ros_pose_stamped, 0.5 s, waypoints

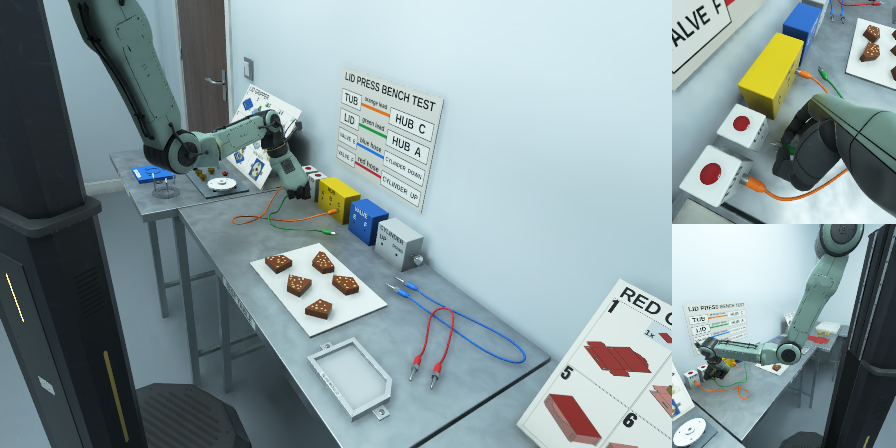R 630 -92 33, 50 16 -85, -39 -83 -39, 1, tips 22 41 129, 24 67 132, 8 55 75, -14 51 67. Base. Camera -461 -766 641, 79 38 -49, 48 -88 8
pose: {position: {x: 0.6303, y: -0.0924, z: 0.0332}, orientation: {x: -0.929, y: 0.249, z: -0.232, w: 0.147}}
gripper: {position: 0.0007}
thumb: {thumb_x: 0.0224, thumb_y: 0.0408, thumb_z: 0.1291}
index: {index_x: 0.0244, index_y: 0.0665, index_z: 0.1319}
middle: {middle_x: 0.0084, middle_y: 0.0547, middle_z: 0.0753}
ring: {ring_x: -0.0138, ring_y: 0.0515, ring_z: 0.0673}
base: {forward: 0.0000, left: 0.0000, turn_left: 0.000}

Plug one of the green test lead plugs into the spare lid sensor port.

pose: {position: {x: 0.6394, y: -0.0979, z: 0.0340}, orientation: {x: -0.925, y: 0.266, z: -0.230, w: 0.144}}
gripper: {position: 0.0000}
thumb: {thumb_x: 0.0221, thumb_y: 0.0468, thumb_z: 0.1262}
index: {index_x: 0.0255, index_y: 0.0605, index_z: 0.1279}
middle: {middle_x: 0.0084, middle_y: 0.0547, middle_z: 0.0752}
ring: {ring_x: -0.0139, ring_y: 0.0515, ring_z: 0.0672}
base: {forward: -0.0001, left: 0.0000, turn_left: 0.000}
